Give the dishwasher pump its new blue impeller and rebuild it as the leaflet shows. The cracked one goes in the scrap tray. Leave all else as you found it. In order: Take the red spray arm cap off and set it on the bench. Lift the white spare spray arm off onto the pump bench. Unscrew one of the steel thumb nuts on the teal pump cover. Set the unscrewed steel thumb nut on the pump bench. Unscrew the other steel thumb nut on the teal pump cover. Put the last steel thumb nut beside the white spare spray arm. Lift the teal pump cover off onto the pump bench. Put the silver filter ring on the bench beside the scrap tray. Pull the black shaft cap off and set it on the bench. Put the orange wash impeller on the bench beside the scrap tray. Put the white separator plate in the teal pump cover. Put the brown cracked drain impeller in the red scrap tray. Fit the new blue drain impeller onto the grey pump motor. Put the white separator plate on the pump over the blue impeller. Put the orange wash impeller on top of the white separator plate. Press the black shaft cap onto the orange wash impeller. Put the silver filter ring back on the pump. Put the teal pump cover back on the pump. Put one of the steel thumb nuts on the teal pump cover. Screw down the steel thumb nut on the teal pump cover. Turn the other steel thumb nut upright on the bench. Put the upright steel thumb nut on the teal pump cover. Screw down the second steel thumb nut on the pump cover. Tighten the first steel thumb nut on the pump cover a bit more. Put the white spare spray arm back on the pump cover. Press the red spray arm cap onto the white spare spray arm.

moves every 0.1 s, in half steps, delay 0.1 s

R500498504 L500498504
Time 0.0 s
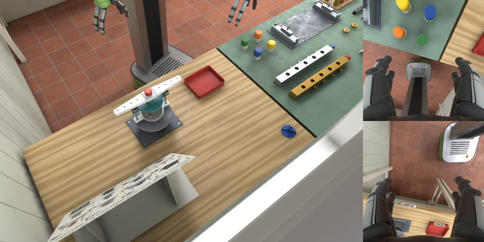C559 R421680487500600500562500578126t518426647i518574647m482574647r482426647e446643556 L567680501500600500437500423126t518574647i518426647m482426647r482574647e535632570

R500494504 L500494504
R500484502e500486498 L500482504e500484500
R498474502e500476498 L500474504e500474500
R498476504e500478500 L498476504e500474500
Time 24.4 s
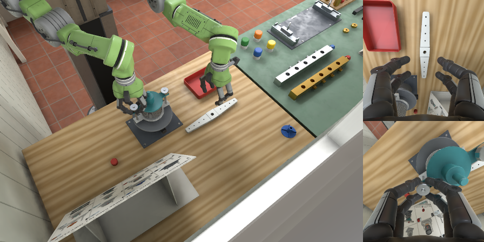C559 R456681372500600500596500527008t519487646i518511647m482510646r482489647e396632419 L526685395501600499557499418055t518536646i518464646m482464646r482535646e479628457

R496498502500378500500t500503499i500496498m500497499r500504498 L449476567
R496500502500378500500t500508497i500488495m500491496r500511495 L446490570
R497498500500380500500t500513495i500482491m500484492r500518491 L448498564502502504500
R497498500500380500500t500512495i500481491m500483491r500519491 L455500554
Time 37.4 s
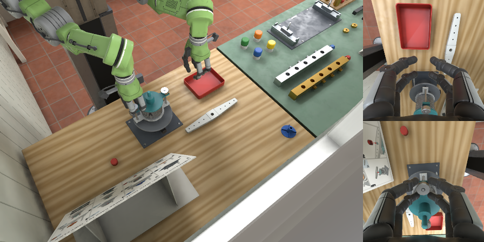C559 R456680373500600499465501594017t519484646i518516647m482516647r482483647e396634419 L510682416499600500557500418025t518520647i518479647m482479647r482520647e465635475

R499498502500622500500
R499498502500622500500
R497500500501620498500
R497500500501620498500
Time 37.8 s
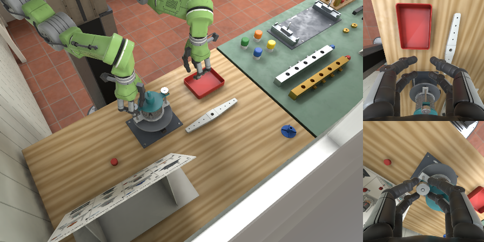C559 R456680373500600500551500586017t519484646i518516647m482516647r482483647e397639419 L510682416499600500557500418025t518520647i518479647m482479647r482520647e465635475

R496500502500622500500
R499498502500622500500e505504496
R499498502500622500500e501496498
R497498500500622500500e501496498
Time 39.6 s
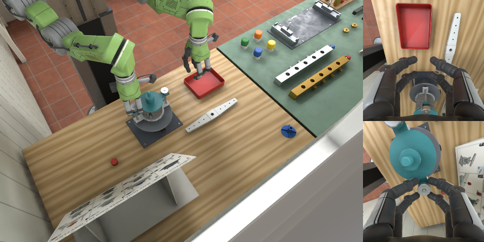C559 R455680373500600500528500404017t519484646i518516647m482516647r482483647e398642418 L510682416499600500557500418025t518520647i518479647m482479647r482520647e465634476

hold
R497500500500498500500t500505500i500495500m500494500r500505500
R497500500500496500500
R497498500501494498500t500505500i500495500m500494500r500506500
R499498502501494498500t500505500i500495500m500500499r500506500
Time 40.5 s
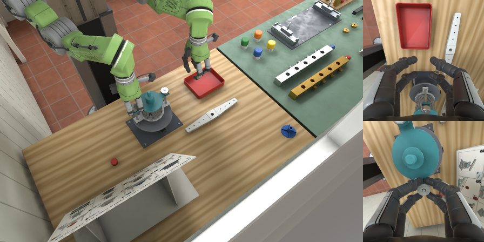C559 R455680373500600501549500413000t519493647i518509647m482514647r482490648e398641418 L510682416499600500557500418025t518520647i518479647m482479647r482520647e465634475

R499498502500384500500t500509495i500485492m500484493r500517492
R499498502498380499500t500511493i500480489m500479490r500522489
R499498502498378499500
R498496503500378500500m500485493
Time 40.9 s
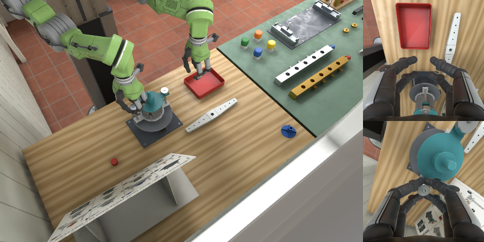C559 R455681372500600500598500481000t519496645i518507645m482507644r482493646e396638419 L510682416499600500557500418025t518520647i518479647m482479647r482520647e465634475

R499496504500378500500i500483491e497472500
R500496503500378500500
R499496504500378500500
R498496503500378500500
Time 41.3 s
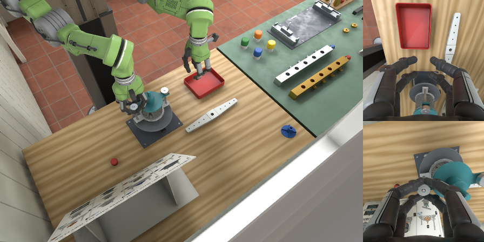C559 R456681372500600500577500564000t519495645i518507645m482506644r482494646e396633419 L510682416499600500557500418025t518520647i518479647m482479647r482520647e465634476

R498496503500378500500
R499496504500378500500
R499496504500380500500e500472500
R498496503500378500500
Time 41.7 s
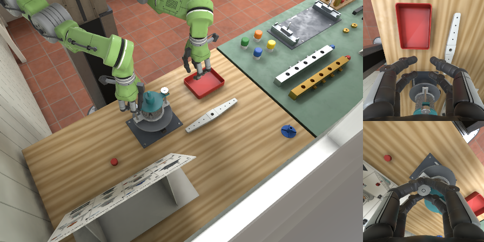C559 R456681372499600500499500600000t519497644i518505645m482506644r482494646e395629420 L510682416499600500557500418025t518520647i518479647m482479647r482520647e465634476

R499496502500378500500
R500496503500378500500t499507497e501492498
R500494503500378500500
R499494504500378500500i500484492m500486493e501498498
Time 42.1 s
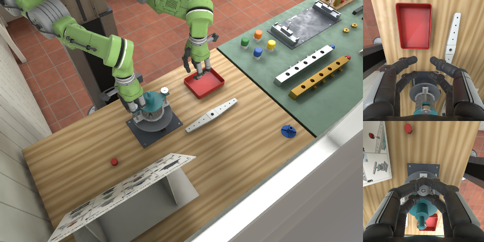C559 R456680373500600500421500561000t520498644i518505645m482506644r482494646e395626420 L510682416499600500557500418025t518520647i518479647m482479647r482520647e465634476

R499496504500378500500e501502498
R499496504500380500500
R499496504500380500500e501500498
R499496504500378500500
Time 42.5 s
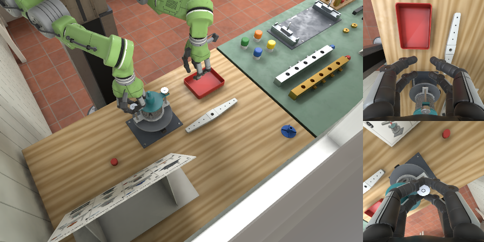C559 R456680373500600500403500478000t520498644i518505645m482506644r482494646e395625420 L510682416499600500557500418025t518520647i518479647m482479647r482520647e465635475

R498496503500378500500
R498496503501386498500
R498496503501428498500
R498496503500472500500
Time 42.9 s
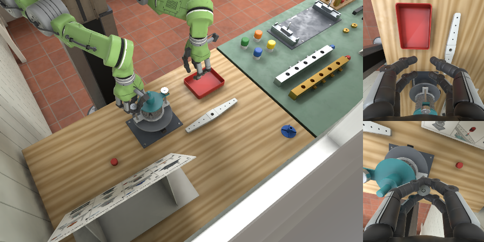C559 R456680373500600500444500417000t520498644i518505645m482506644r482494646e395623420 L510682416499600500557500418025t518520647i518479647m482479647r482520647e465635475

hold
hold
R498496503498504499500
R498496503498506499500t499502499i500490495m500491496r500512494
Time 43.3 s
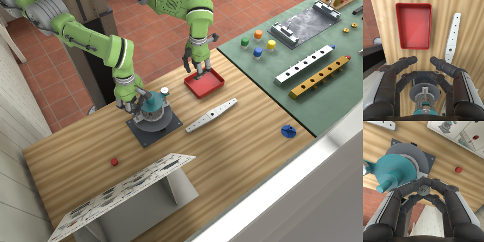C559 R456680373500600500446500416000t520498644i518505645m482506644r482494646e395623420 L510682416499600500557500418025t518520647i518479647m482479647r482520647e465635475

R498496503500506500500t499493501i500502499m500502500r500500498
R498496503500506500500t499486502i500510501m500509502r500491500
R499496504500510500500t499486502i500512501m500510502r500490500
R498496503500520500500t499488503i500511502m500510503r500489502
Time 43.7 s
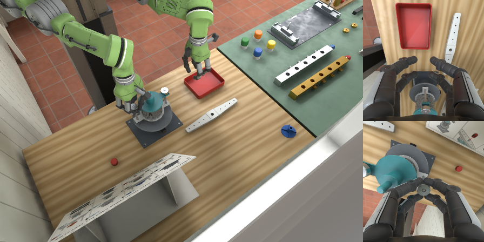C559 R456680373500600500443500418005t519489645i518510645m482511645r482490645e395623420 L510682416499600500557500418025t518520647i518479647m482479647r482520647e465635475

R497500500500558500500t500496501i500508501r500495501
R498500499500598500500t500500501i500502500m500501500
R499500502500618500500t500502500i500499500r500501500
R497498500500620500500
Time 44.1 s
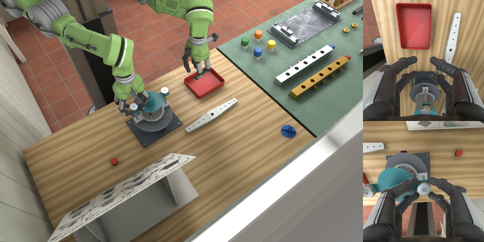C559 R456680373500600500406500466019t519483647i518518646m482517647r482483647e395626420 L510682416499600500557500418025t518520647i518479647m482479647r482520647e465635475

R499498502500620500500i500498500m500499500
R499498502500622500500
R498500503500622500500
R496500502500622500500
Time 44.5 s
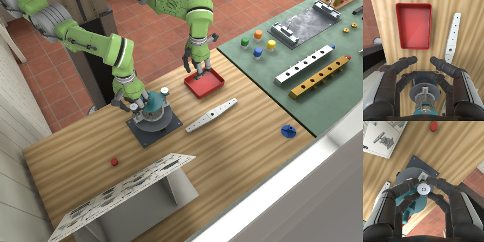C559 R456680373500600500415500552017t518483647i518516646m482516647r482484647e395631420 L510682416499600500557500418025t518520647i518479647m482479647r482520647e465635475

R497498500500622500500
R497498500500622500500
R499500502500620500500
R499500502500620500500
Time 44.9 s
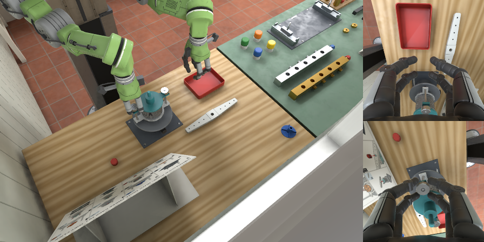C559 R456680373500600500487500599017t518483647i518516646m482516647r482484647e396636419 L510682416499600500557500418025t518520647i518479647m482479647r482520647e465635475

R499498502500620500500
R499498502500622500500
R499498502500622500500
R497500500500622500500e502506497
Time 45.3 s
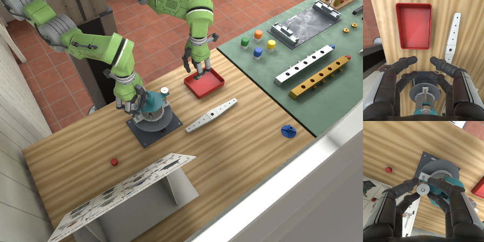C559 R456680373500600500569501572017t518483647i518516646m482516647r482484647e397640418 L510682416499600500557500418025t518520647i518479647m482479647r482520647e465635475

R497500500501622498500
R499498502501620498500e502502497
R499498502500620500500e502500497
R499498502500622500500e502496497
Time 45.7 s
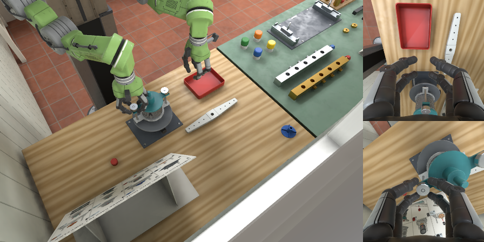C559 R456680373500600500600500493017t518483647i518516646m482516647r482484647e398641418 L510682416499600500557500418025t518520647i518479647m482479647r482520647e465634475

R496500502500622500500e501498498
R496498502500622500500e501500498
R496498502500622500500e501502498
R499498502498614499500
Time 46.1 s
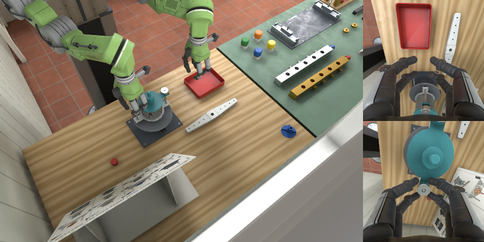C559 R455680373500600500556500417017t518483647i518516646m482516647r482484647e397641418 L510682416499600500557500418025t518520647i518479647m482479647r482520647e465634475

R499498502498572499500
hold
R497500500500504500500
hold
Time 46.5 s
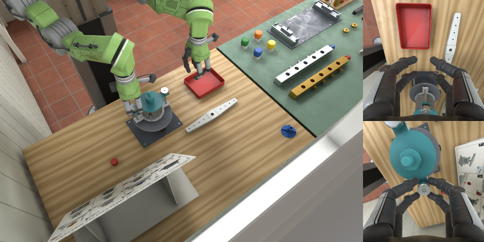C559 R455680373500600500527500404017t518483647i518516646m482516647r482484647e398642418 L510682416499600500557500418025t518520647i518479647m482479647r482520647e465634475

hold
R499498502501498498500t500504500i500498500m500497500r500503500
R499498502501496498500t500506500i500495500m500495500r500505500
R497498500500494500500t500506500m500495500r500505500
R497498500500494500500t500506500i500495500m500499500r500505500
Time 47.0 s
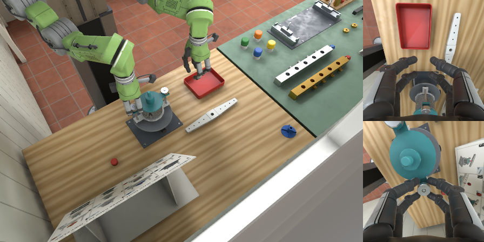C559 R455680373501600500529500404010t519488647i518514647m482514647r482487647e398642418 L510682416499600500557500418025t518520647i518479647m482479647r482520647e465634475

R498498503500492500500t500506500i500495500r500505500
R498498503500482500500t500506499i500495500r500505500
R499498502500444500500i500498500r500500499
R497500500500402500500t500505497i500493496m500490496r500508496
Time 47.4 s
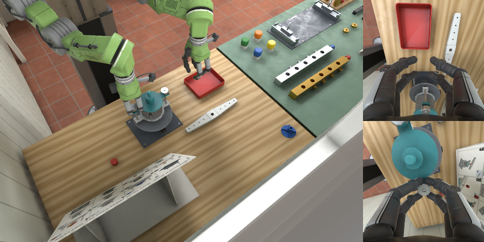C559 R455680373500600500541500409000t519494647i518510647m482514647r482490648e398641418 L510682416499600500557500418025t518520647i518479647m482479647r482520647e465634475

R497500500500382500500t500509495i500486493m500483493r500516492e495476504
R497498500498380499500t500512493i500481490m500479490r500522490
R497496500498378499500r500521490 L497498500
R499496502500378500500
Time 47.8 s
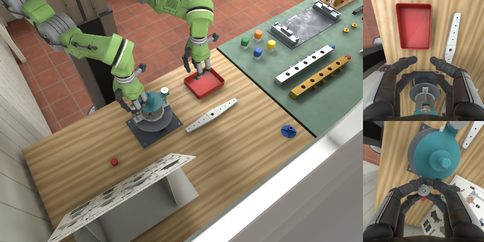C559 R455680373500600500595500469000t519497645i518508646m482510646r482491646e396637419 L510682416499600500557500418025t518520647i518479647m482479647r482520647e465634475

R499496502500378500500
R499496502500378500500
R499496502500378500500e499472502
R500498503500380500500
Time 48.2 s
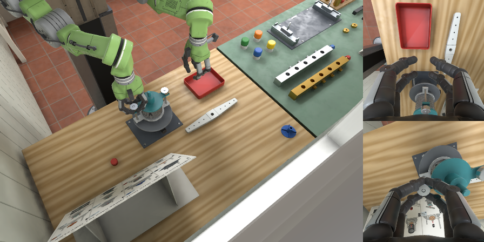C559 R456680372500600500583500555000t519497645i518508646m482510646r482491646e396632419 L510682416499600500557500418025t518520647i518479647m482479647r482520647e465634475

R500498503498378499500
R500496503498378499500
R500496503500378500500
R500498503500378500500
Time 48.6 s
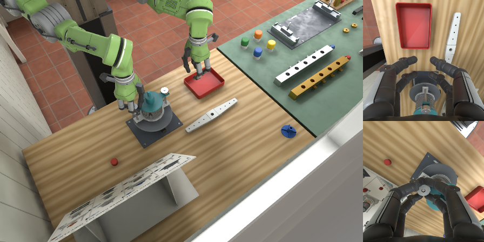C559 R456680372500600500509500600000t519497645i518508646m482509645r482491646e395628420 L510682416499600500557500418025t518520647i518479647m482479647r482520647e465634475

R500498503500378500500m500483492
R499496504500378500500t499510495
R499496504500380500500e500496500
R499496504498380499500
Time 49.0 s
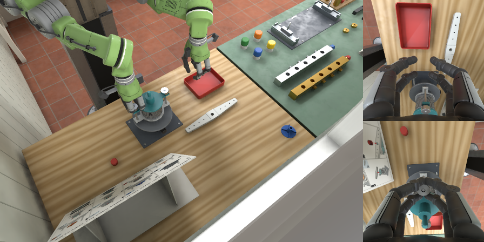C559 R456680373500600500429500570000t520497645i518508646m482508645r482491646e395626420 L510682416499600500557500418025t518520647i518479647m482479647r482520647e465634475

R499496504498378499500e501502498
R499496504500378500500e504502498
R499496504500378500500
R499496504500380500500
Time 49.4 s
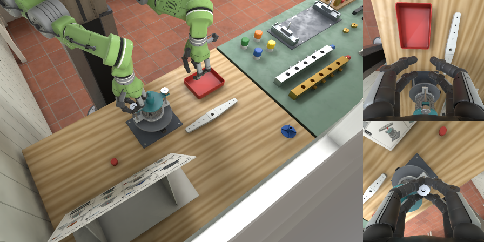C559 R456680373500600500401500488000t520497645i518508646m482508645r482492646e395625420 L510682416499600500557500418025t518520647i518479647m482479647r482520647e465635475

R498496503500378500500
R498496503500386500500
R498498503500428500500
R498498503500474500500
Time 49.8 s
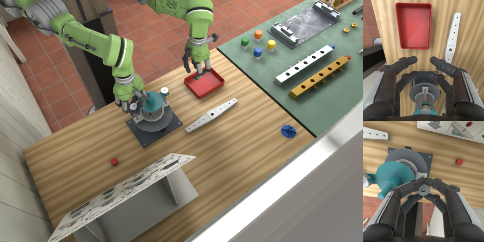C559 R456680373500600500442500419000t520497645i518508646m482509645r482492646e394622420 L510682416499600500557500418025t518520647i518479647m482479647r482520647e465635475

hold
hold
hold
R498498503500504500500t499505497i500488494m500489495r500513494
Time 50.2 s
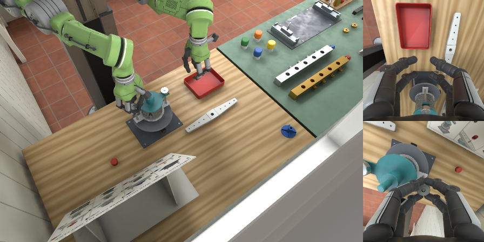C559 R456680373500600500446500416000t520497645i518508646m482509645r482492646e395622420 L510682416499600500557500418025t518520647i518479647m482479647r482520647e465635475

R498498503500506500500t499495500i500499499m500499499r500501498e502512497 Le502498497
R498498503500508500500t499488502i500507501m500507501r500493500e504516498 Le502496497
R498498503500510500500t499488502i500509501m500507501r500492500e501506498
R499498504500518500500t499489502i500509501m500507501r500492501e501496498
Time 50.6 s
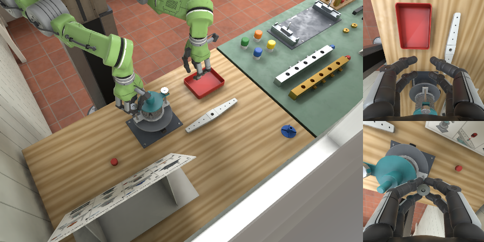C559 R456680373500600500441500419010t519487646i518513646m482514646r482487646e395624420 L510682416499600500557500418025t518520647i518479647m482479647r482520647e465634475

R498498503500556500500i500504501r500496501
R499498502500596500500t500499500i500501500m500501500r500499500
R498498499500616500500
R498500499500622500500m500499500r500501500
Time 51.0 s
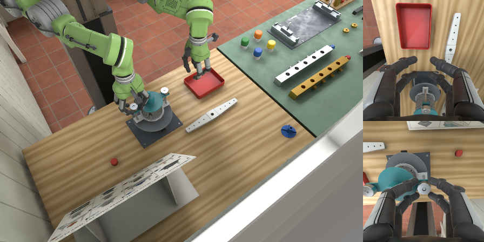C559 R456680373500600500406500466018t518483647i518517647m482517647r482483646e395626420 L510682416499600500557500418025t518520647i518479647m482479647r482520647e465634475

R497500500500622500500t500501500
R498500503500622500500
R498498503500622500500
R498500503500622500500
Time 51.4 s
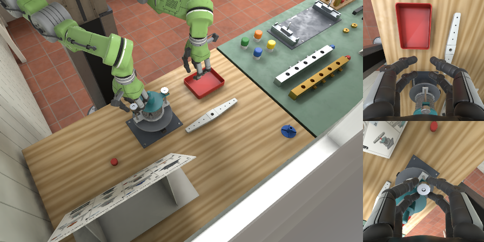C559 R456680373500600500415500552017t518484647i518517647m482517647r482484647e395631420 L510682416499600500557500418025t518520647i518479647m482479647r482520647e465634475

R499500502500620500500
R499498502500620500500
R498498499500622500500
R497500500500622500500
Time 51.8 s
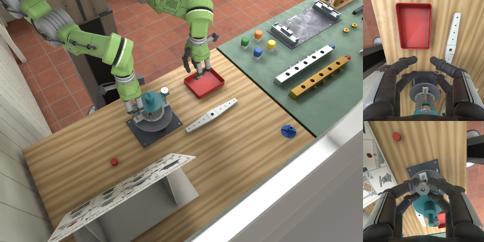C559 R456680373500600500487500599017t518484647i518517647m482516647r482484647e396636419 L510682416499600500557500418025t518520647i518479647m482479647r482520647e465634475

R497500500500622500500
R499498502500622500500
R499498502500622500500
R499498502500620500500e505508496
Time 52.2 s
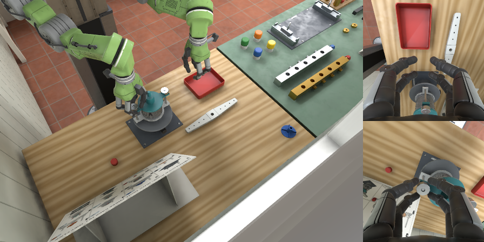C559 R456680372500600499569501572017t518484647i518517647m482516647r482484647e397640418 L510682416499600500557500418025t518520647i518479647m482479647r482520647e465634475

R499498502501620498500e502500497
R497498500501622498500e502498497
R496500502500622500500e501500498
R497498500500622500500e501500498
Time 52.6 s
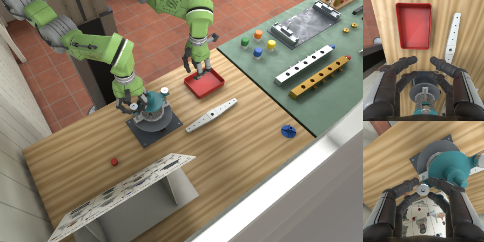C559 R456680373500600500600500492017t518484647i518517647m482516647r482484647e397640418 L510682416499600500557500418025t518520647i518479647m482479647r482520647e465634475

R499498502500620500500e501500498
R497498500500622500500e501498498
R497498500500622500500
R497500500500614500500
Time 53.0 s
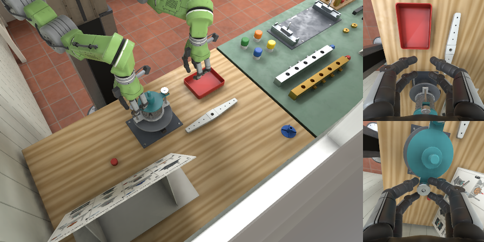C559 R455680373500600500557500418017t518484647i518517647m482516647r482484647e398641418 L510682416499600500557500418025t518520647i518479647m482479647r482520647e465634475

R499500502500572497500
R499498502498526499500
R498498503500504500500
hold
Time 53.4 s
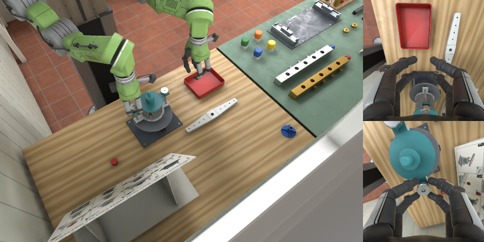C559 R455680373500600500527500404017t518484647i518517647m482516647r482484647e398642418 L510682416499600500557500418025t518520647i518479647m482479647r482520647e465634476

Rt500503500i500497500m500497500r500503500
R497498500500498500500t500505500i500495500m500495500r500505500
R497498500500496500500t500505500i500495500m500495500r500505500
R499498502500494500500t500505500i500495500m500495500r500505500
R499498502500494500500t500505500i500495500m500495500r500505500
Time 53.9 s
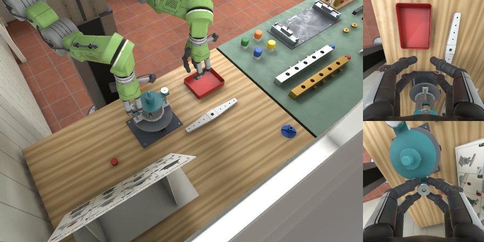C559 R455680373500600500529500404008t518489647i518512647m482513647r482488647e398642418 L510682416499600500557500418025t518520647i518479647m482479647r482520647e465634476

R499498502500492500500t500505500i500497500m500499500r500503500
R499500502500482500500t500503499i500496498m500496498r500504498
R499500502500442500500t500507497i500489495m500488495r500512495
R499498502500402500500t500509495i500485493m500484493r500516492
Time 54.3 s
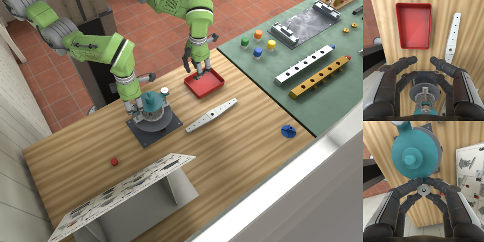C559 R455680373500600500541500409002t519493647i518510647m482511647r482489647e398641418 L510682416499600500557500418025t518520647i518479647m482479647r482520647e465634476

R499498502500382500500m500485493r500517492
R500498503501378498500t499510495i500484493m500485493r500516493
R499496504501378498500t499511495i500483492m500484492r500517492
R499496504498380499500t499512494i500482491m500484491
